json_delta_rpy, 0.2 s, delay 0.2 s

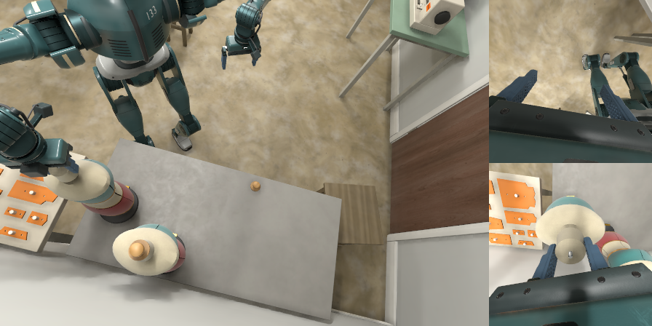R 463 -335 1192, 0 1 -100, 44 90 0, 46. L 280 308 1043, 0 0 -100, -30 -96 0, 110. Base. Camera 818 -148 1835, -22 30 -93, 53 84 15

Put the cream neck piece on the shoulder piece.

{"right": {"position": {"x": 0.9, "y": 0.1, "z": -5.1}, "grip": 0.32}}
